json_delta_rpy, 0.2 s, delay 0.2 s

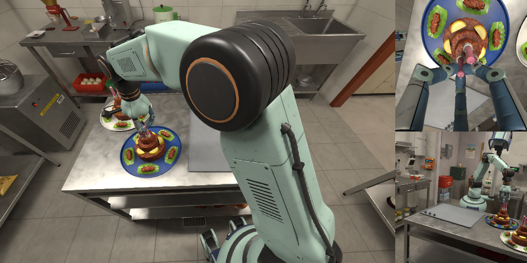R 475 250 1044, 0 0 -100, 95 -30 0, 8, tips 0 -13 146, 10 5 146, -11 5 146. Base. Head -20 52. Camera 45 185 1497, 59 -21 -78, -34 -94 0

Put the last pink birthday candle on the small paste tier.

{"arm": {"grip": 0.09, "thumb": {"thumb_x": 0.0, "thumb_y": -2.1, "thumb_z": 0.0}, "index": {"index_x": 2.1, "index_y": 2.1, "index_z": 0.1}, "middle": {"middle_x": -2.1, "middle_y": 0.1, "middle_z": 0.0}}}
